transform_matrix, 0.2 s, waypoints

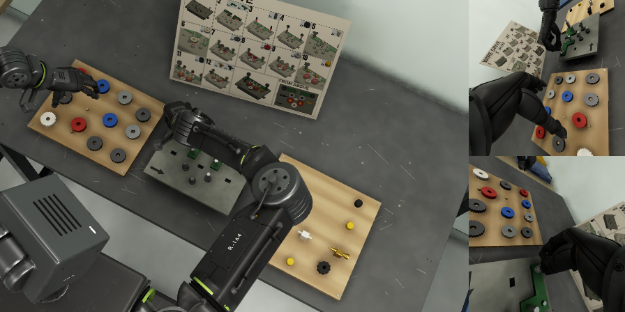R 522 57 92, -1 0 -100, 67 74 -1, 0, tips 17 43 99, 20 47 104, 3 53 106, -8 34 49, -18 34 44. L 450 284 143, 0 0 -100, -71 71 0, 81, tips 13 10 103, 18 -89 104, 3 -90 105, -11 -90 102, -24 -88 86. Base. Camera 34 -252 1396, 35 10 -93, 46 -89 8
right matrix: -0.738 0.675 -0.014 0.522 0.675 0.738 0.003 0.057 0.012 -0.007 -1.000 0.092; gripper: 0.000; thumb: 0.017 0.043 0.099; index: 0.020 0.047 0.104; middle: 0.003 0.053 0.106; ring: -0.008 0.034 0.049; little: -0.018 0.034 0.044
left matrix: -0.708 -0.707 -0.002 0.450 -0.707 0.708 -0.003 0.284 0.004 -0.001 -1.000 0.143; gripper: 0.081; thumb: 0.013 0.010 0.103; index: 0.018 -0.089 0.104; middle: 0.003 -0.090 0.105; ring: -0.011 -0.090 0.102; little: -0.024 -0.088 0.086
base: 0.000 0.000 0.000

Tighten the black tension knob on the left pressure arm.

right matrix: -0.589 0.808 -0.005 0.530 0.808 0.589 -0.004 0.046 0.000 -0.006 -1.000 0.093; thumb: 0.014 0.041 0.100; index: 0.018 0.041 0.103; middle: 0.005 0.042 0.102; ring: -0.008 0.035 0.048; little: -0.018 0.034 0.043
left matrix: -0.707 -0.707 -0.002 0.450 -0.707 0.707 0.000 0.282 0.002 0.001 -1.000 0.144
